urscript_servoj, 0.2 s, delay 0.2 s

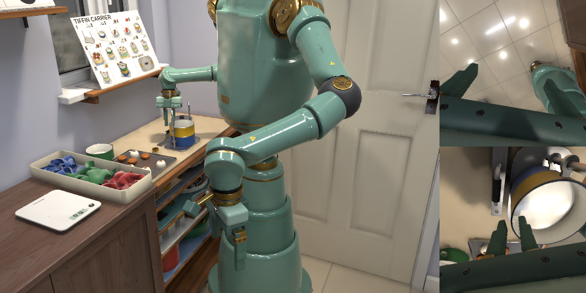R joints -26 25 31 101 78 -103 130, 209 -474 891, 11 17 -98, -86 51 -1, 20. L joints 20 62 -30 78 92 -91 30, 383 524 959, 0 0 -100, 0 -100 0, 110. Torso joints 508. Base. Camera 660 1142 1489, -36 -84 -40, -91 41 -3
servoj([-0.4483, 0.4373, 0.5347, 1.7607, 1.3538, -1.7951, 2.2661]) # right
rq_move(208) # right
servoj([0.3547, 1.0812, -0.5300, 1.3569, 1.6139, -1.5909, 0.5187]) # left
rq_move(0) # left
set_torso([0.508])
set_base([0.000, 0.000, 0.0000])

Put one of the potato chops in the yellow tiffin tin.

servoj([-0.3861, 0.5309, 0.4355, 1.8221, 1.4001, -1.9252, 2.2768]) # right
servoj([0.3579, 1.0812, -0.5303, 1.3564, 1.6158, -1.5949, 0.5199]) # left
set_torso([0.507])
set_base([0.000, 0.000, 0.0004])
